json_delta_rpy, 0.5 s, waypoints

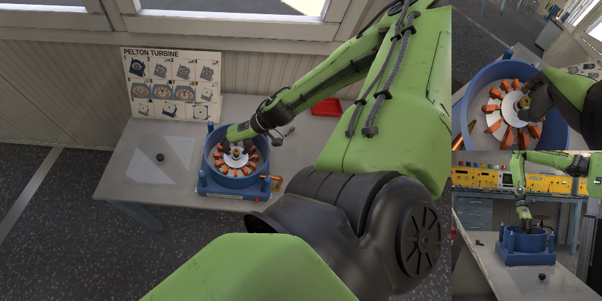R 373 -294 134, 0 1 -100, 68 73 1, 39, tips 15 20 124, 24 74 125, 6 74 125, -10 40 66. Base. Head -37 57. Camera 106 -43 707, 43 -33 -84, -61 -80 0

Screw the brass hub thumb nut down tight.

{"arm": {"position": {"x": -0.9, "y": -0.2, "z": 3.4}, "rotation": {"roll": -6.0, "pitch": 0.8, "yaw": 33.5}, "grip": 0.40, "thumb": {"thumb_x": 0.2, "thumb_y": -0.7, "thumb_z": 0.1}, "index": {"index_x": 0.0, "index_y": 0.1, "index_z": 0.0}, "middle": {"middle_x": -0.9, "middle_y": -0.1, "middle_z": 0.0}, "ring": {"ring_x": 0.0, "ring_y": 0.5, "ring_z": -0.4}}, "base": {"forward": 0.1, "left": 0.0, "turn_left": 0.0}}
